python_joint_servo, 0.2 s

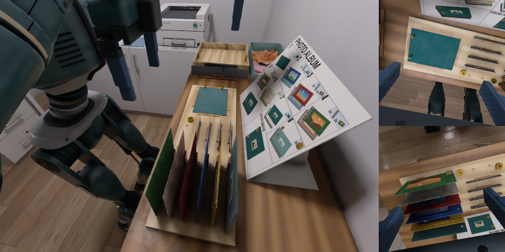R joints 95 35 -62 119 -69 114 -90, 331 -122 1160, 0 0 -100, 0 100 0, 110. L joints 111 38 -88 84 -75 106 -131, 492 204 1177, 0 0 -100, 0 -100 0, 110. Torso joints 428. Base. Camera 476 -388 1316, -15 69 -71, 98 20 -2
right.servo_j([1.664, 0.609, -1.078, 2.082, -1.211, 1.997, -1.569])
right.gripper.move(0.110)
left.servo_j([1.936, 0.670, -1.533, 1.475, -1.303, 1.856, -2.292])
left.gripper.move(0.110)
torso.move(0.428)
base.move(0.000, 0.000, 0.000)

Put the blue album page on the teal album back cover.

right.servo_j([1.674, 0.605, -1.074, 2.074, -1.201, 2.004, -1.569])
left.servo_j([1.942, 0.667, -1.534, 1.468, -1.298, 1.862, -2.294])
torso.move(0.404)
